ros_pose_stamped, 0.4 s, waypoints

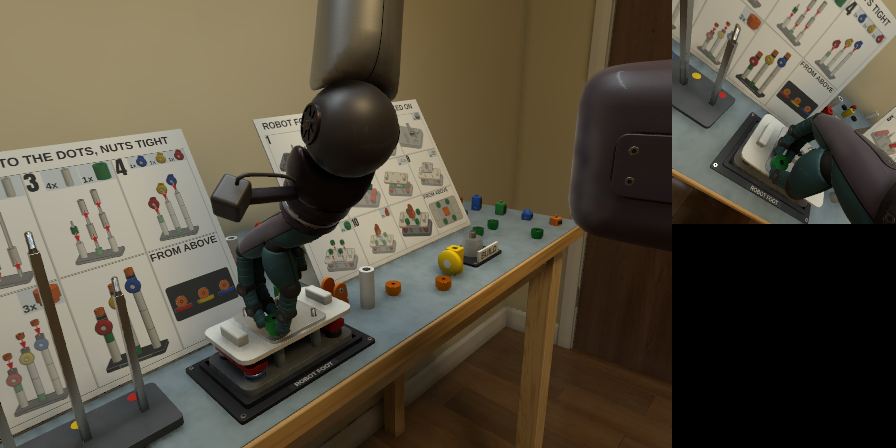R 430 160 78, 0 0 -100, 100 4 0, 13, tips 17 32 124, 24 61 124, 6 60 124, -10 41 57, -22 41 52. Base. Camera 52 398 329, 71 -63 -31, -68 -73 -6
pose: {position: {x: 0.4305, y: 0.1602, z: 0.0781}, orientation: {x: -0.691, y: -0.723, z: 0.001, w: 0.002}}
gripper: {position: 0.0130}
thumb: {thumb_x: 0.0172, thumb_y: 0.0321, thumb_z: 0.1239}
index: {index_x: 0.0236, index_y: 0.0607, index_z: 0.1244}
middle: {middle_x: 0.0056, middle_y: 0.0596, middle_z: 0.1236}
ring: {ring_x: -0.0098, ring_y: 0.0414, ring_z: 0.0571}
little: {little_x: -0.0216, little_y: 0.0410, little_z: 0.0520}
base: {forward: 0.0000, left: 0.0000, turn_left: 0.000}

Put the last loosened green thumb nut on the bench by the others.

pose: {position: {x: 0.4308, y: 0.1606, z: 0.0773}, orientation: {x: -0.276, y: -0.961, z: -0.001, w: 0.004}}
gripper: {position: 0.0000}
thumb: {thumb_x: 0.0152, thumb_y: 0.0501, thumb_z: 0.1179}
index: {index_x: 0.0226, index_y: 0.0538, index_z: 0.1225}
middle: {middle_x: 0.0063, middle_y: 0.0554, middle_z: 0.1216}
ring: {ring_x: -0.0108, ring_y: 0.0429, ring_z: 0.0556}
little: {little_x: -0.0214, little_y: 0.0414, little_z: 0.0515}
base: {forward: 0.0000, left: -0.0001, turn_left: 0.000}
